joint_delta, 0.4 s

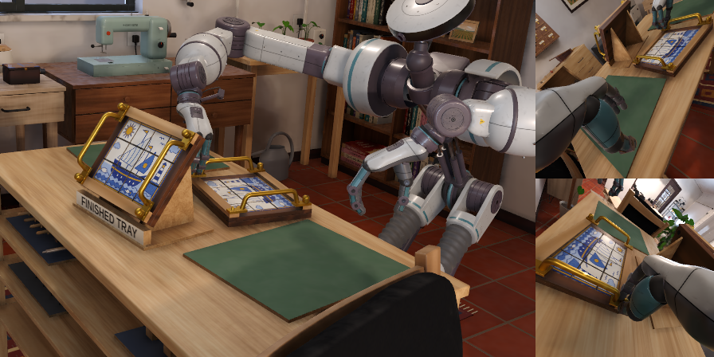R joints -31 111 62 107 114 -45 -36, 726 -307 64, 10 0 -100, 48 88 5, 6, tips 21 42 153, 30 66 154, 5 71 155. L joints 145 71 -103 118 96 -54 3, 679 257 121, 0 0 -100, -71 70 0, 66, tips 21 -15 153, 30 -101 155, 5 -101 154. Torso joints 286. Base. Camera 1997 1104 693, -70 -63 -32, -69 72 8

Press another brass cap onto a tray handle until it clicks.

R503499500502499499503497t500500499i501500500m500499500 L500501500501500500500500t500500500i500500500m500501500 B500500500
